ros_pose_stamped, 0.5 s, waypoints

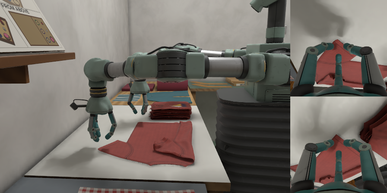R 586 -67 64, 0 0 -100, -97 -25 0, 30, tips 0 -23 147, 20 12 146, -20 12 146. L 655 266 53, 0 0 -100, 72 -70 0, 30, tips 0 23 147, 20 -12 146, -20 -11 146. Base. Camera 305 1071 368, 22 -96 -20, -98 -22 -2
right_pose: {position: {x: 0.5859, y: -0.0672, z: 0.0635}, orientation: {x: -0.791, y: 0.612, z: -0.001, w: 0.000}}
right_gripper: {position: 0.0298}
right_thumb: {thumb_x: 0.0000, thumb_y: -0.0227, thumb_z: 0.1467}
right_index: {index_x: 0.0198, index_y: 0.0117, index_z: 0.1465}
right_middle: {middle_x: -0.0197, middle_y: 0.0118, middle_z: 0.1462}
left_pose: {position: {x: 0.6552, y: 0.2665, z: 0.0530}, orientation: {x: 0.921, y: 0.390, z: 0.000, w: 0.002}}
left_gripper: {position: 0.0301}
left_thumb: {thumb_x: 0.0000, thumb_y: 0.0230, thumb_z: 0.1468}
left_index: {index_x: 0.0202, index_y: -0.0117, index_z: 0.1464}
left_middle: {middle_x: -0.0197, middle_y: -0.0115, middle_z: 0.1464}
base: {forward: 0.0000, left: 0.0000, turn_left: 0.000}

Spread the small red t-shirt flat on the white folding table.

right_pose: {position: {x: 0.5977, y: -0.0643, z: 0.0323}, orientation: {x: -0.818, y: 0.575, z: 0.000, w: 0.002}}
right_gripper: {position: 0.0300}
right_thumb: {thumb_x: 0.0000, thumb_y: -0.0231, thumb_z: 0.1463}
right_index: {index_x: 0.0199, index_y: 0.0118, index_z: 0.1464}
right_middle: {middle_x: -0.0198, middle_y: 0.0119, middle_z: 0.1462}
left_pose: {position: {x: 0.6596, y: 0.2722, z: 0.0320}, orientation: {x: 0.921, y: 0.390, z: 0.001, w: 0.002}}
left_gripper: {position: 0.0302}
left_thumb: {thumb_x: 0.0000, thumb_y: 0.0233, thumb_z: 0.1468}
left_index: {index_x: 0.0204, index_y: -0.0116, index_z: 0.1464}
left_middle: {middle_x: -0.0198, middle_y: -0.0113, middle_z: 0.1463}
base: {forward: -0.0001, left: 0.0000, turn_left: 0.000}
